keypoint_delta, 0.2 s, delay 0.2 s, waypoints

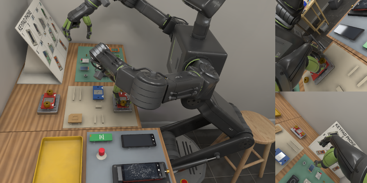R -198 435 926, 0 100 0, -92 0 -39, 62, tips 15 8 124, 24 85 125, 7 85 125, -10 41 66, -21 39 60. L 15 611 734, 0 100 0, -99 0 11, 17, tips 16 -29 124, 24 -61 125, 5 -60 124, -10 -43 56, -22 -42 51. Camera 656, 7 60 80, 99 -12 0

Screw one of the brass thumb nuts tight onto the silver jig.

R500500500505500502496500499t500500500i500500500m500500500r500500500l500500499 L501500500516499505485499495t501483495i498508498m500506498r500500500l500500500
